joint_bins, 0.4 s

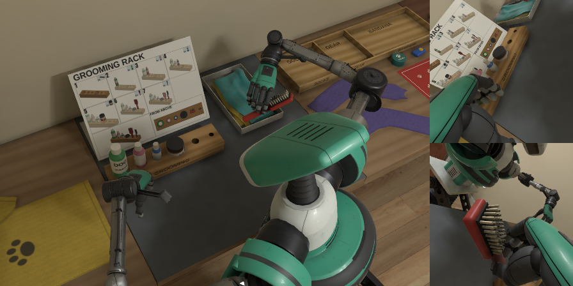R joints 118 99 -102 98 149 -103 -97, 333 -382 158, -5 41 -91, -24 88 41, 15, tips 15 33 124, 21 64 125, 4 61 125, -12 58 121, -28 60 109. L joints 116 60 -93 116 110 -59 -16, 467 99 163, 0 0 -100, -34 94 0, 75, tips 15 -2 124, 21 -92 126, 4 -92 126, -13 -92 122, -28 -94 107. Torso joints 175. Base. Camera -15 642 1272, 29 -57 -77, -88 -48 3

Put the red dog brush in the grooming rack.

125 115 131 126 132 142 166 1 128 128 128 128 128 128 128 128 128 128 128 128 128 128 128 128 128 128 128 128 128 128 200 128 128 128 128 128 128 128 128 128 128 128 128 128 128 128 128 128 128 128
